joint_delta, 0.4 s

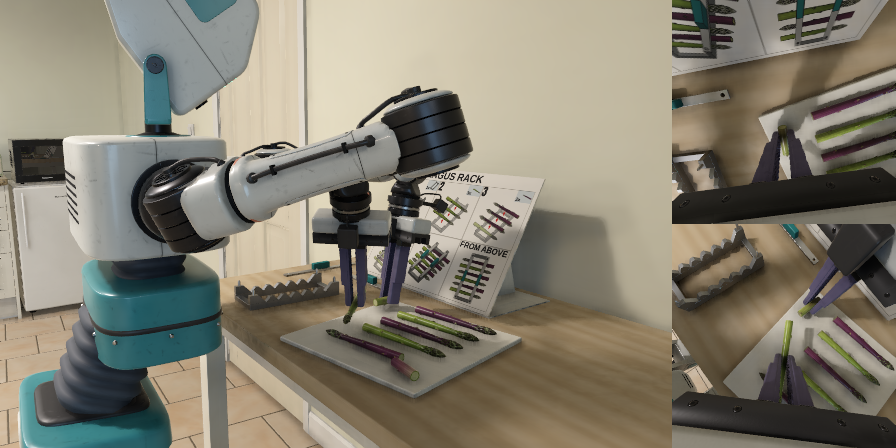R joints 116 47 -108 130 -84 67 34, 374 -117 67, 17 20 -97, 74 -67 0, 11. L joints 92 -7 -91 49 101 -96 -122, 495 -54 33, -18 0 -98, 3 -100 0, 14. Torso joints 306. Base. Camera -143 -948 376, 49 85 -18, 87 -50 0

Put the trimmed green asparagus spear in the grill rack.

R502516506511512504460489 L491504498513495508507486
